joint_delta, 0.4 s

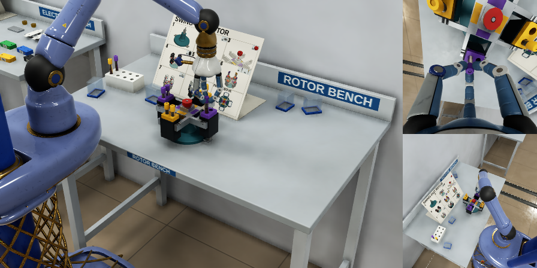R joints 6 38 -52 98 34 61 -58, 406 -324 170, 0 0 -100, 98 -21 0, 11, tips 0 -14 146, 12 7 146, -12 6 146. Torso joints 594. Base. Camera -783 -1144 943, 69 49 -53, 57 -82 -1

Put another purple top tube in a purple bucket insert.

R510514517511514474490499t500499500i501500500m499500500 B500500500
